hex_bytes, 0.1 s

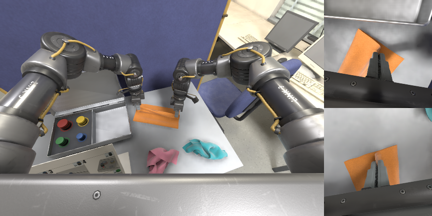R 87 626 371, -5 96 -29, -14 -29 -95, 2. L -145 624 421, -2 99 -16, -15 16 98, 3. Base. Head 0 56. Camera 670, 0 83 56, 100 0 0

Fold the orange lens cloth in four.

7EE7DD81E84A8057E9FFF7EF83082A800800800FFF800800800800800
